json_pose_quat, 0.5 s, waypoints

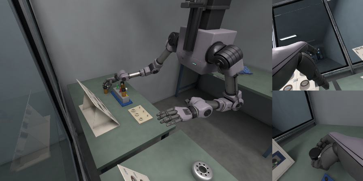R 588 -524 62, 62 40 -67, 54 -84 0, 35, tips 15 20 124, 23 71 125, 5 71 125, -11 40 65, -27 38 58. L 411 263 280, 78 -24 -58, -62 -22 -75, 96, tips 15 12 123, 26 -105 124, 5 -106 125, -16 -106 122, -40 -102 103. Base. Camera 730 686 786, -31 -78 -54, -93 37 0
{"right": {"position": [0.588, -0.524, 0.062], "rotation": [0.114, -0.879, -0.254, -0.388], "gripper": 0.035, "thumb": [0.015, 0.020, 0.124], "index": [0.023, 0.071, 0.125], "middle": [0.005, 0.071, 0.125], "ring": [-0.011, 0.040, 0.065], "little": [-0.027, 0.038, 0.058]}, "left": {"position": [0.411, 0.263, 0.280], "rotation": [0.195, -0.661, 0.592, -0.417], "gripper": 0.096, "thumb": [0.015, 0.012, 0.123], "index": [0.026, -0.105, 0.124], "middle": [0.005, -0.106, 0.125], "ring": [-0.016, -0.106, 0.122], "little": [-0.040, -0.102, 0.103]}, "base": [0.000, 0.000, 0.000]}

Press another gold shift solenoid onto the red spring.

{"right": {"position": [0.587, -0.523, 0.079], "gripper": 0.019, "thumb": [0.018, 0.049, 0.116], "index": [0.022, 0.055, 0.121], "middle": [0.005, 0.057, 0.120], "ring": [-0.011, 0.040, 0.060], "little": [-0.027, 0.038, 0.055]}}
